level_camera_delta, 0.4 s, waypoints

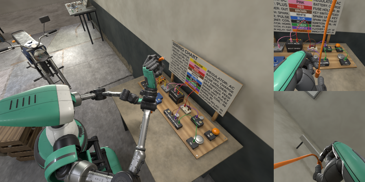R 78 358 540, 71 -47 53, -62 -77 16, 1, tips 19 34 107, 19 57 108, 7 45 63, -10 43 56, -22 42 51. L 40 780 543, 41 73 -55, -81 0 -59, 12, tips 17 -28 107, 17 -66 108, 6 -43 74, -10 -40 66, -22 -40 58. Base. Camera 984, -6 72 69, 100 8 0

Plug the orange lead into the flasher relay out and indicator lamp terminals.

R500500500501500500499t500518490i504482486m500500500r500500500l500500500 L498498502500500500499t500500499i500499500m500500500r499500500l501501502 B500500500
